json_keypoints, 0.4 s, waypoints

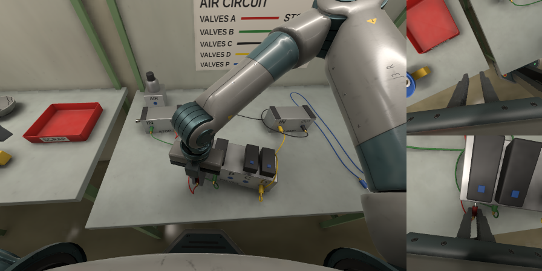R 328 22 847, -1 0 -100, -24 -97 1, 12. L 345 478 1057, 0 0 -100, -24 -97 0, 29. Base. Camera 130 4 1319, 63 1 -77, 2 -100 0
{"right": {"points": [329.0, 22.9, 967.0, 332.2, 38.1, 846.9, 324.4, 6.7, 847.1]}, "left": {"points": [344.9, 478.0, 1177.4, 338.6, 453.6, 1057.5, 350.5, 501.6, 1057.3]}, "base": [0.0, 0.0, 0.000]}

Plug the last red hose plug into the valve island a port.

{"right": {"points": [340.4, 20.1, 966.7, 342.3, 29.4, 846.7, 337.5, 10.0, 846.8]}, "left": {"points": [344.8, 478.0, 1177.4, 338.5, 453.6, 1057.5, 350.3, 501.7, 1057.3]}, "base": [0.1, 0.0, 0.000]}
